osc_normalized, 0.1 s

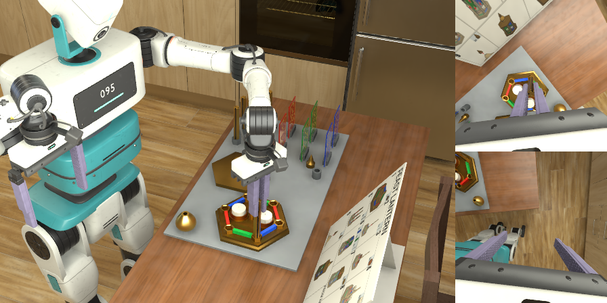R 274 -291 1167, 0 0 -100, 0 -100 0, 128. L 539 69 1012, -1 0 -100, -29 -96 0, 15. Base. Camera 1096 -835 1997, -46 65 -61, 82 57 -1

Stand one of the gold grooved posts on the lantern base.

[0.000, 0.000, 0.000, 0.000, 0.000, 0.000, -1.00, -0.004, 0.001, 0.006, 0.000, 0.000, 0.000, 1.00, 0.000, 0.000, 0.000]
